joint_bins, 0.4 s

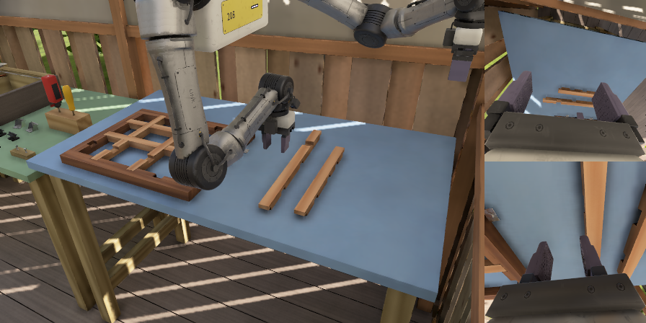R joints 10 13 -77 121 14 -109 -9, 165 22 928, 0 0 -100, 100 2 0, 44. L joints 54 24 -41 88 52 -115 41, 583 188 1147, 0 0 -100, 0 -100 0, 94. Torso joints 529. Camera 559 -871 1465, -42 74 -52, 88 47 -5

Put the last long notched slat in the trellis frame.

130 128 130 126 130 129 126 120 128 128 128 128 128 128 128 255 128
